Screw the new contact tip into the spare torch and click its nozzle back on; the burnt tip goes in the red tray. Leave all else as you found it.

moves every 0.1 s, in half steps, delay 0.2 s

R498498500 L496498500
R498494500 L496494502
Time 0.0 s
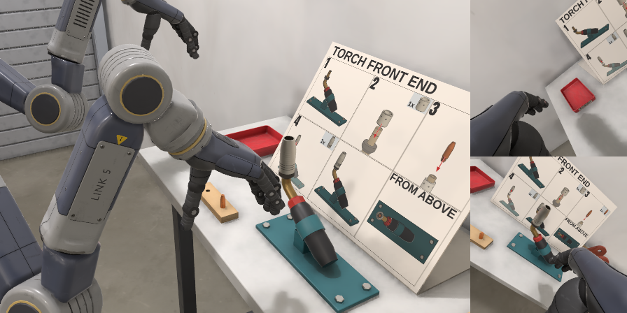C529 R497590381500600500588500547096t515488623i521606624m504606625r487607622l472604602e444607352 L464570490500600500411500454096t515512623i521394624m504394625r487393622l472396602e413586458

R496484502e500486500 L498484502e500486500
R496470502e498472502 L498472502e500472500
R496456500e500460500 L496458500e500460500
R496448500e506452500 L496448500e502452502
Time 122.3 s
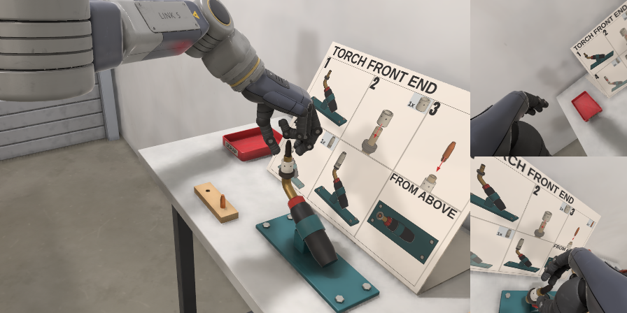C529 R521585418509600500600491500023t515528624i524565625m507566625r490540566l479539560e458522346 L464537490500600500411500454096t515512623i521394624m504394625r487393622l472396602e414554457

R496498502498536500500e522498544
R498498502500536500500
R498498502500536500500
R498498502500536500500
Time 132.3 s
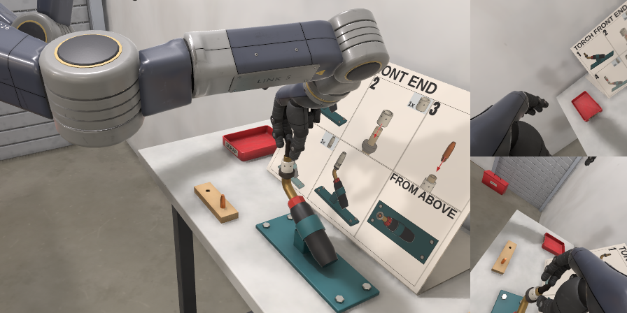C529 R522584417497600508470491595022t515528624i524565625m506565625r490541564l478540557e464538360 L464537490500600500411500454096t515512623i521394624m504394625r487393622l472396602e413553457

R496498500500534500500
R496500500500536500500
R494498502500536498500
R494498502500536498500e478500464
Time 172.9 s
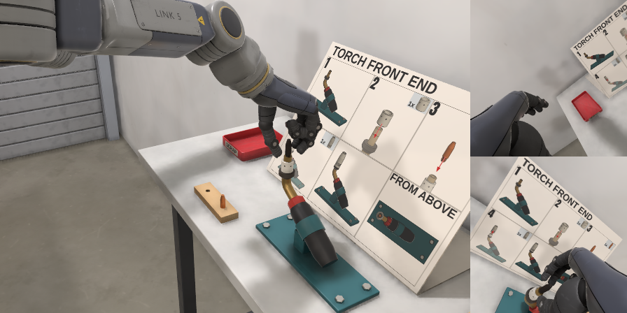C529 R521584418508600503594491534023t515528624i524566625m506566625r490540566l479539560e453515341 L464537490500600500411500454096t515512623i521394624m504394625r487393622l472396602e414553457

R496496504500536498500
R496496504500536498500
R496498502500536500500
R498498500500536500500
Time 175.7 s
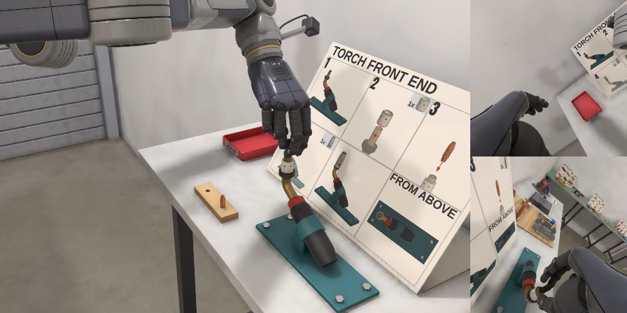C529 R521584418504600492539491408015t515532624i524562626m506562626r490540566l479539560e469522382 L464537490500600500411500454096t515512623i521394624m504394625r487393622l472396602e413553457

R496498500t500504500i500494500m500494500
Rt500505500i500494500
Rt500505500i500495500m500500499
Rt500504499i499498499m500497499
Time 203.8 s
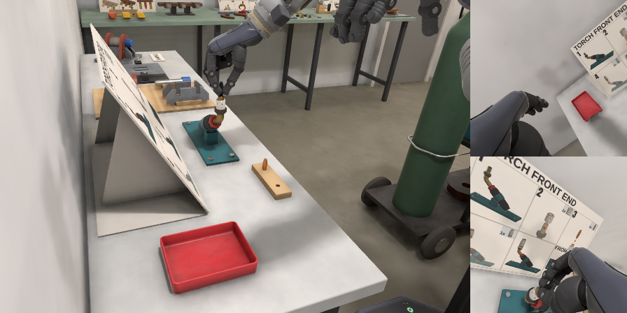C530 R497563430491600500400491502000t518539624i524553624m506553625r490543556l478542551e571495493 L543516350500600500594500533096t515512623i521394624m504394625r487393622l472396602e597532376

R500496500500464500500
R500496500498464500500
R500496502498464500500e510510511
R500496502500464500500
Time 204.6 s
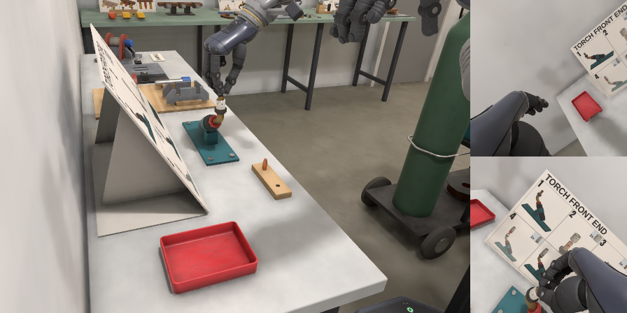C530 R497563430493600496415492449000t519540624i524554624m506552625r490543556l478542551e577499500 L543516350500600500594500533096t515512623i521394624m504394625r487393622l472396602e597532376

R500496500500464500500e493536495
R500496500500464500500
R500494500500464500500
R500494500500464500500
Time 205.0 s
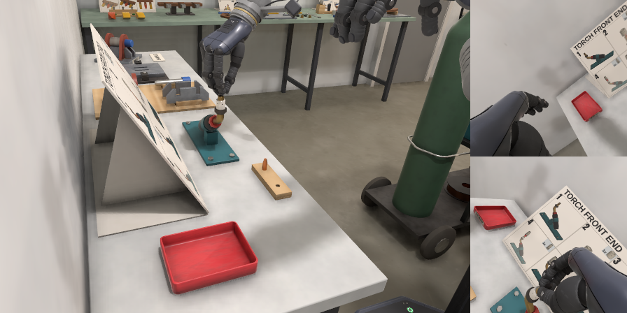C530 R497563430494600494432492427000t520540624i524554624m506552625r490543556l478542551e577508501 L543516350500600500594500533096t515512623i521394624m504394625r487393622l472396602e597532376

R500496500498464500500
R500496500498464500500
R498496500500464500500e472508471
R498496500500462500500
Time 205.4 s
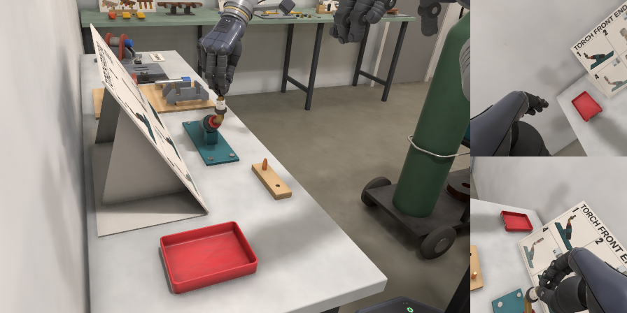C530 R496563430496600493454492412000t520540624i524554625m506552625r490543556l478542551e575515498 L543516350500600500594500533096t515512623i521394624m504394625r487393622l472396602e597532376

R498494500500462500500
R498496498500464498500
R498496498500464498500
R498496498500464500500
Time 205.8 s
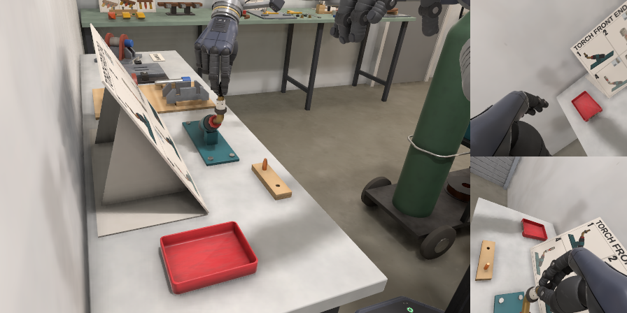C530 R496563431498600492481492402000t520541624i524554625m506552625r490543556l478542551e569517492 L543516350500600500594500533096t515512623i521394624m504394625r487393622l472396602e597532376

R500496498500466500500
R500494498500472500500e472484459
R499494496500480500500
R499496496500488500500
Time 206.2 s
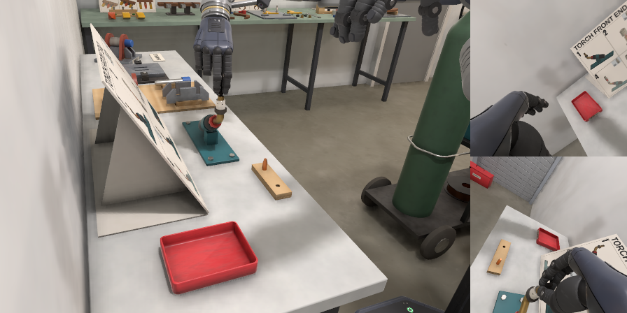C530 R496563431501600492507492401000t520541624i524555625m506552625r490543556l478542551e563517483 L543516350500600500594500533096t515512623i521394624m504394625r487393622l472396602e597532376

hold
hold
hold
Rt497509496i498495498m500499499r500500501
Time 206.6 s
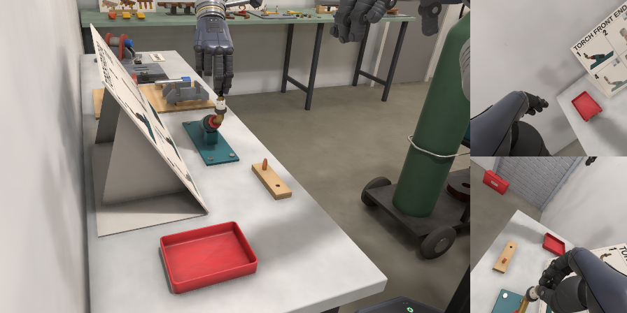C530 R496563431501600492518492402000t520542623i524555625m505550623r490543556l478542551e560515479 L543516350500600500594500533096t515512623i521394624m504394625r487393622l472396602e597532376

Rt496500499i499501500m501506501r500498504l501498502
Rt495490501i500507501m501513502r500498507l500499504
Rt495487501i500509500m501515502r500498508l501498505
Rt497487501i500508500m500514502
Rt499494500m500506500r500499503l500500502
Rt500498500i500502500m500501500r500500502l500500502
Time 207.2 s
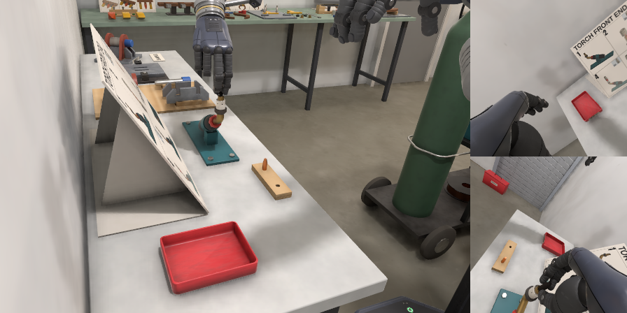C530 R495563431501600492518492402012t516534624i524561626m506561625r490541562l478540555e560515479 L543516350500600500594500533096t515512623i521394624m504394625r487393622l472396602e597532376

R506496499
Rl501499502
Ri500499500l501500502
R504498499500504500500
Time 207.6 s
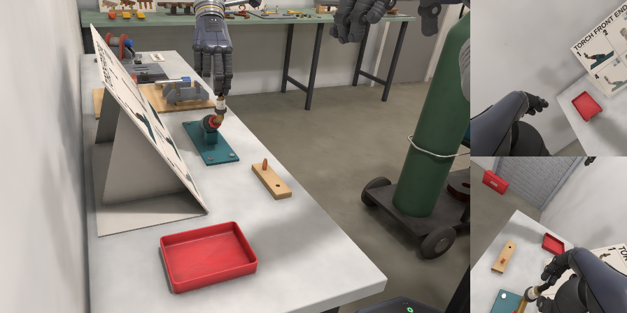C530 R495563430501600492517492402023t515528624i524566625m506566625r490540565l478539557e560515479 L543516350500600500594500533096t515512623i521394624m504394625r487393622l472396602e597532376

R506498499500512500500l500500501
R506498499500522500500
R506498499500530500500
R506498501500534500500
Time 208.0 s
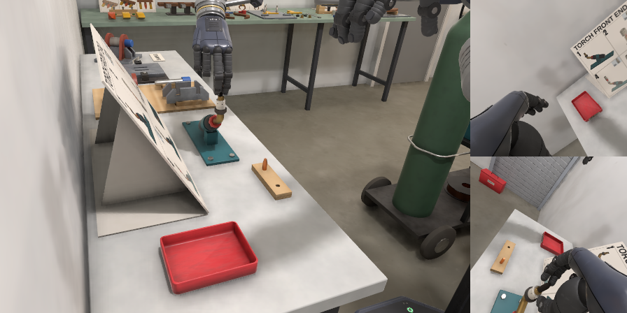C530 R496562430501600492513492401023t515528624i524565625m506566625r490541566l479539559e561515481 L543516350500600500594500533096t515512623i521394624m504394625r487393622l472396602e597532376

R504498499500536500500
R504498497500536502500e525496533
R504498497498536502500
R506498497498536500500
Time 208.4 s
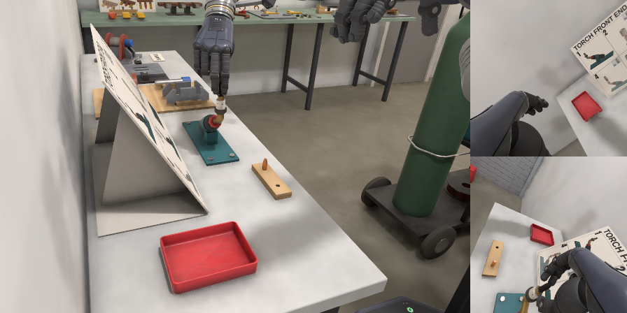C530 R496562431499600492489492401023t515528624i524565625m506566625r490541566l478539560e567517489 L543516350500600500594500533096t515512623i521394624m504394625r487393622l472396602e597532376

R506498497500536500500
R506496499500536500500
R504496497500536500500e519478520
R504498497500536500500
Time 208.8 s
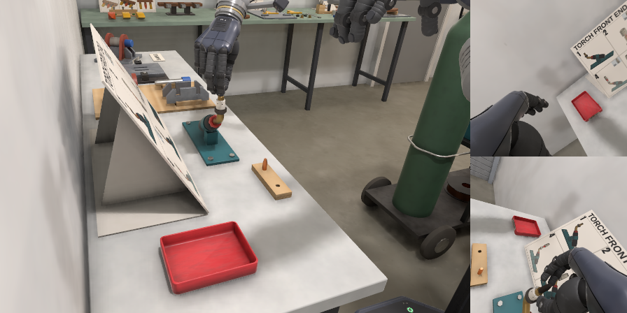C530 R496563430497600492462491408023t515528624i524565625m506566625r490541566l478539560e573515496 L543516350500600500594500533096t515512623i521394624m504394625r487393622l472396602e597532376

R504498497500536502500
R504498497500536502500
R504498499500536500500
R504498497500536500500e500452498
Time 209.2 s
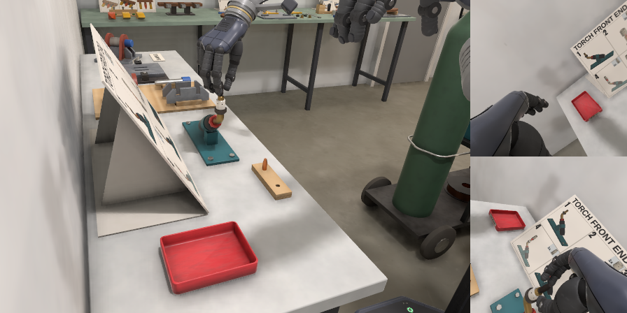C530 R496562430495600493438491422023t515528624i524565625m506566625r490541566l478539560e577510500 L543516350500600500594500533096t515512623i521394624m504394625r487393622l472396602e597532376

R504498497500538500500
R504498497500536500500
R504498497500536500500
R505498495500536500500
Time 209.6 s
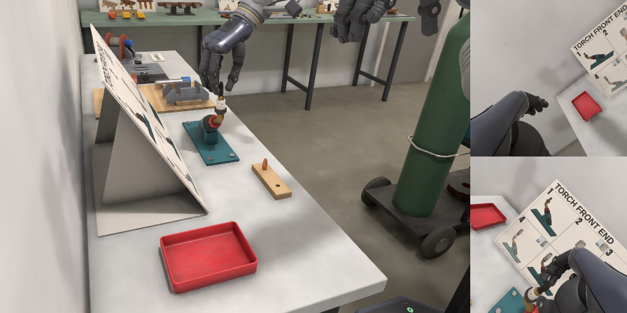C530 R496562430493600495421491439023t515528624i524565625m506566625r490541566l478539560e578500501 L543516350500600500594500533096t515512623i521394624m504394625r487393622l472396602e597532376

R506498497500536500500e488488485
R504500497500538500500
R501498496500538500500
R501498496500536500500
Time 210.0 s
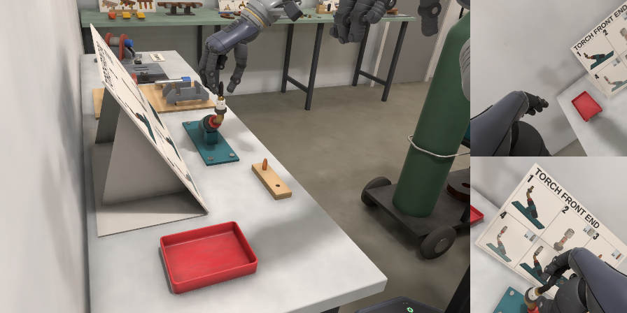C530 R497562430492600497408491462023t515528624i524565625m506566625r490541566l478539560e576493498 L543516350500600500594500533096t515512623i521394624m504394625r487393622l472396602e597532376

R501498496500536500500
R504500497500538500500
R504498497500538500500
R504498497500536502500
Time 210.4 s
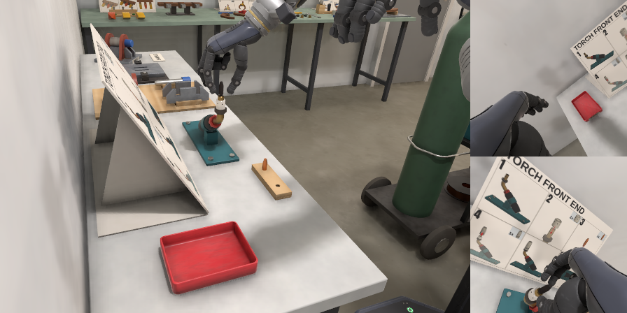C530 R496563430491600500401491493023t515528624i524565625m506566625r490541566l478539560e572493494 L543516350500600500594500533096t515512623i521394624m504394625r487393622l472396602e597532376

R502498498500536502500
R501500496500536500500e473498463
R501498496500536500500
R502496498502536500500
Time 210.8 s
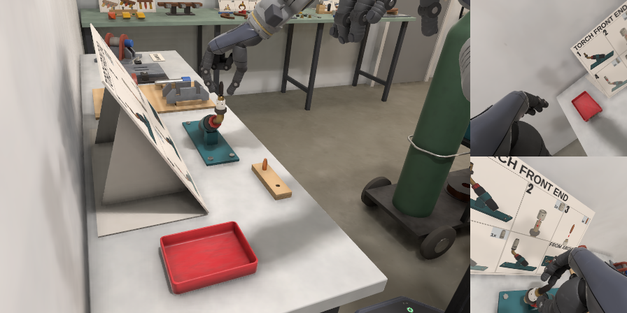C530 R496563430491600501402491517023t515528624i524565625m506566625r490541566l478539560e567494489 L543516350500600500594500533096t515512623i521394624m504394625r487393622l472396602e597532376

R504498497502536500500
R502500498500536500500
R502498498500536500500e479504462
R502498498500536500500
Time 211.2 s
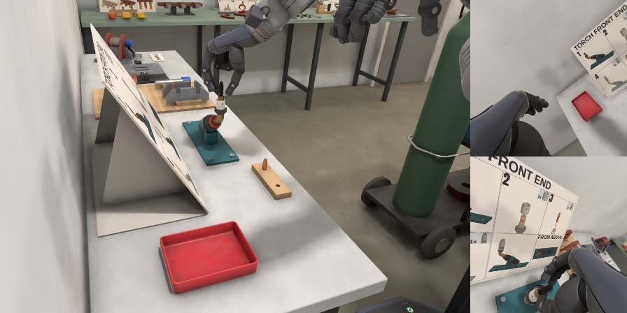C530 R496563429492600504412491547023t515528624i524565625m506566625r490541566l478539560e562494481 L543516350500600500594500533096t515512623i521394624m504394625r487393622l472396602e597532376

R502498498500536500500
R504500497500536500500
R504500497502536500500e482502456
R502498498502536500500
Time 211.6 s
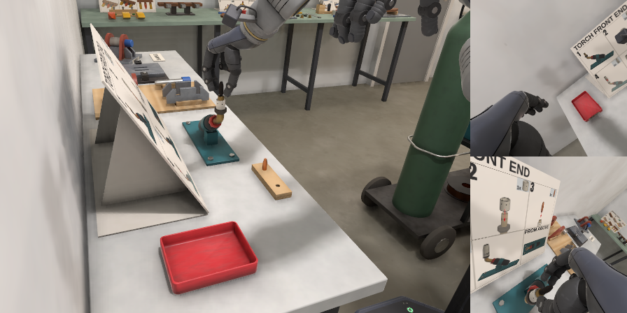C530 R496563429493600506426491567023t515528624i524565625m506566625r490541566l478539560e558495473 L543516350500600500594500533096t515512623i521394624m504394625r487393622l472396602e597532376

R500496498500536500500e487502459
R502498498500536500500
R502498498500534500500
R504500497500530500500
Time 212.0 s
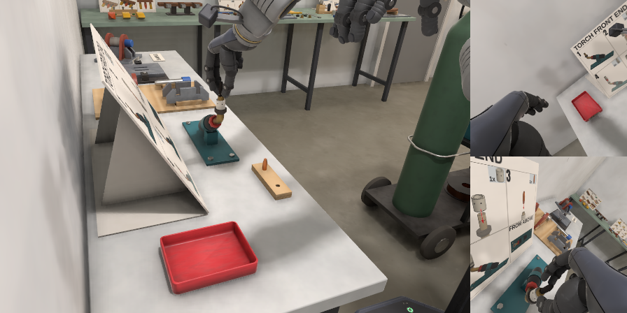C530 R496563429495600508450491586023t515528624i524565625m506566625r490541566l478539560e555496465 L543516350500600500594500533096t515512623i521394624m504394625r487393622l472396602e597532376

R502500500500524500500
R502498500500516500500
hold
hold
